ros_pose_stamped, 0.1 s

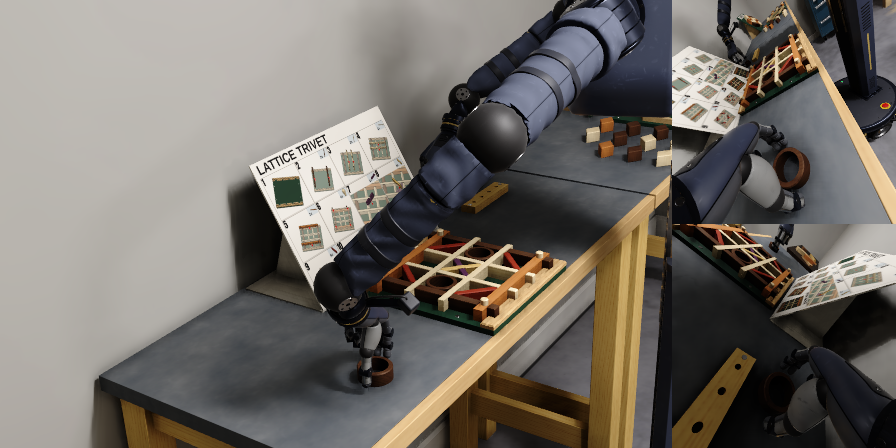R 425 -296 26, 1 2 -100, 37 93 2, 72, tips 15 3 124, 24 90 126, 6 90 125, -9 40 66, -21 39 59. L 390 464 27, 1 -1 -100, 3 100 -1, 72, tips 15 -3 125, 24 -90 126, 6 -90 126, -10 -40 66, -21 -39 60. Base. Camera -2 1783 866, 29 -87 -39, -95 -29 -6
right_pose: {position: {x: 0.4254, y: -0.2958, z: 0.0261}, orientation: {x: 0.190, y: 0.982, z: 0.008, w: 0.003}}
right_gripper: {position: 0.0722}
right_thumb: {thumb_x: 0.0152, thumb_y: 0.0032, thumb_z: 0.1245}
right_index: {index_x: 0.0240, index_y: 0.0905, index_z: 0.1257}
right_middle: {middle_x: 0.0061, middle_y: 0.0902, middle_z: 0.1250}
right_ring: {ring_x: -0.0095, ring_y: 0.0403, ring_z: 0.0655}
right_little: {little_x: -0.0214, little_y: 0.0395, little_z: 0.0594}
left_pose: {position: {x: 0.3900, y: 0.4643, z: 0.0265}, orientation: {x: 0.016, y: 1.000, z: -0.007, w: 0.003}}
left_gripper: {position: 0.0725}
left_thumb: {thumb_x: 0.0152, thumb_y: -0.0028, thumb_z: 0.1246}
left_index: {index_x: 0.0237, index_y: -0.0902, index_z: 0.1256}
left_middle: {middle_x: 0.0063, middle_y: -0.0903, middle_z: 0.1256}
left_ring: {ring_x: -0.0096, ring_y: -0.0400, ring_z: 0.0657}
left_little: {little_x: -0.0208, little_y: -0.0393, little_z: 0.0596}
base: {forward: 0.0000, left: 0.0000, turn_left: 0.000}

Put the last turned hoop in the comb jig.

right_pose: {position: {x: 0.4256, y: -0.2959, z: 0.0256}, orientation: {x: 0.190, y: 0.982, z: 0.008, w: 0.003}}
right_gripper: {position: 0.0726}
right_thumb: {thumb_x: 0.0153, thumb_y: 0.0029, thumb_z: 0.1244}
right_index: {index_x: 0.0240, index_y: 0.0907, index_z: 0.1257}
right_middle: {middle_x: 0.0061, middle_y: 0.0904, middle_z: 0.1250}
right_ring: {ring_x: -0.0095, ring_y: 0.0408, ring_z: 0.0653}
right_little: {little_x: -0.0213, little_y: 0.0395, little_z: 0.0590}
left_pose: {position: {x: 0.3901, y: 0.4643, z: 0.0254}, orientation: {x: 0.016, y: 1.000, z: -0.007, w: 0.003}}
left_gripper: {position: 0.0729}
left_thumb: {thumb_x: 0.0153, thumb_y: -0.0025, thumb_z: 0.1246}
left_index: {index_x: 0.0237, index_y: -0.0904, index_z: 0.1255}
left_middle: {middle_x: 0.0063, middle_y: -0.0905, middle_z: 0.1256}
left_little: {little_x: -0.0206, little_y: -0.0393, little_z: 0.0598}
base: {forward: 0.0001, left: -0.0001, turn_left: 0.000}
